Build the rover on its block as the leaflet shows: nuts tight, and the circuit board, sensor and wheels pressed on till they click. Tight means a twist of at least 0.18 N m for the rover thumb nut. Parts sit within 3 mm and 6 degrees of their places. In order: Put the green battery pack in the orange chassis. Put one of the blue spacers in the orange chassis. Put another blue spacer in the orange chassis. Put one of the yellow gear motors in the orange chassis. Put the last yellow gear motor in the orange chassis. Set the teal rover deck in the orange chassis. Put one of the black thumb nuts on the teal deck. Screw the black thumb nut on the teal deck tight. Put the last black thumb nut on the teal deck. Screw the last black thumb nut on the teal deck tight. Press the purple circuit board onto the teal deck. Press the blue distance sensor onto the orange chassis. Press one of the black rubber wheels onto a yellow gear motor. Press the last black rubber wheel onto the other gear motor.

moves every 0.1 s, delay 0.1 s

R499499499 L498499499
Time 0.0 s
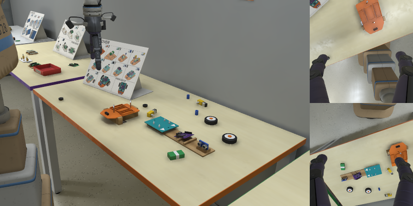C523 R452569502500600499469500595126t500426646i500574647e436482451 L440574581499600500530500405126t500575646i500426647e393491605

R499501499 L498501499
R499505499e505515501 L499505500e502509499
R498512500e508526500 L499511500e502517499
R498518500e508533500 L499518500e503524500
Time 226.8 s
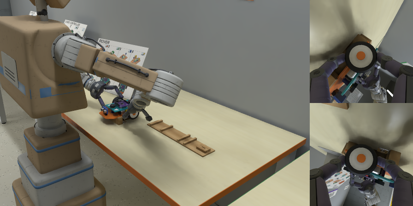C523 R478644561478564574422534447052t500465645i500534646e509579459 L458646591584543467553423536052t500534645i500466646e362599655

R499499499 L499499500500500500500
hold
L499499500
hold
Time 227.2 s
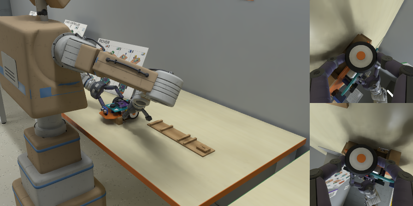C523 R478644561478564574422534447052t500465645i500534646e509579459 L458645591584543467553423536052t500534645i500466646e362599655

hold
hold
R501499502500498500500 L498498500500498500500
R503499504500496500500 L497498500500496500500
R505499506500494500500 L498499501500495500500
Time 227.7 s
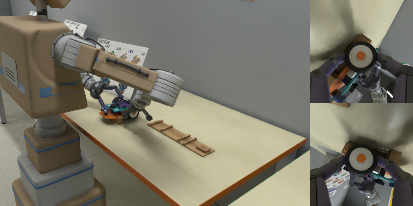C523 R478644562477564574423534446052t500465645i500534646e509579459 L458645591584543468553423536052t500534645i500465646e362599655

R504498506500494500500 L498499501500495500500
L498499500500496500500
Rt500525493i500463487 Lt500476493i500537487
R500499500t500509499i500487498 Lt500492499i500513498
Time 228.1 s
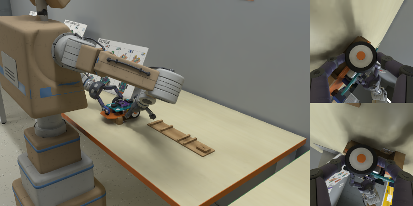C523 R480644564472564572427534441052t500465645i500534646e510578462 L457645592586544474551424540052t500534645i500466646e361602653

Rt500499500i500501500 Lt500501500i500499500
Rt500497500i500502500 Lt500503500i500497500
Rt500495500i500504500 Lt500504500i500495500
Rt500490500i500509500 Lt500509500i500491500
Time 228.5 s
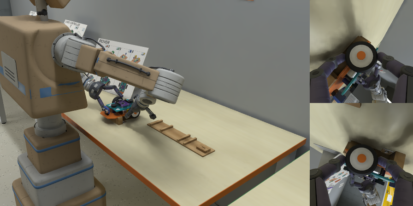C523 R480644564472564572427534441058t500462645i500537646e510578462 L457645592586544474551423540058t500538645i500463646e361602653

Rt500493500i500509500 Li500493500
Ri500505500 Lt500504500
Ri500501500
hold
R499497498 L497497501
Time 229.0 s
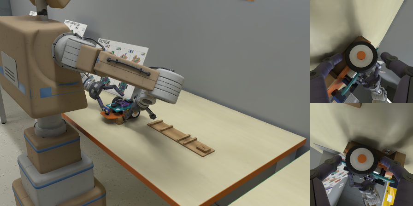C523 R480644564472564572427534441073t500455645i500545646e510578462 L457645592586544474551424540073t500545645i500456646e361602653

R503491491 L488492504
R508483483 L480486508
R512477480 L481478515
R515473481 L487472522
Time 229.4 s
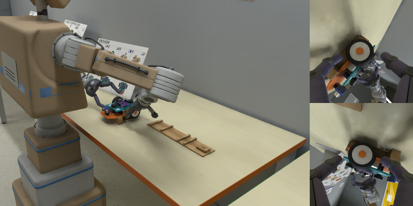C523 R482640559472564572427534441073t500455645i500545646e509575458 L452642594586544474551424540073t500545645i500456646e356599655

R515476484 L491473521
R512482488 L494480516
R506490494 L497489508
hold
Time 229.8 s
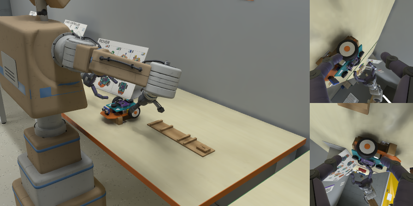C523 R488631553472564572427535441073t500455645i500545646e507569450 L449632602586544474551423540073t500545645i500456646e349589660

hold
hold
hold
hold
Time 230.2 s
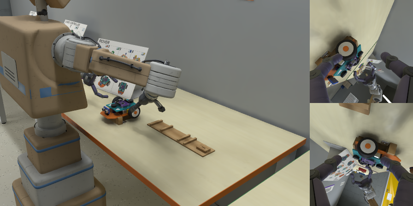C523 R489631553472564572427534441073t500455645i500545646e507569449 L449632603586544474551423540073t500545645i500456646e349588660

hold
hold
hold
hold
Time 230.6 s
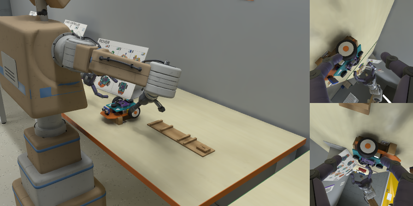C523 R489631553472564572427534441073t500455645i500545646e507569449 L449632603586544474551423540073t500545645i500456646e349588660

done
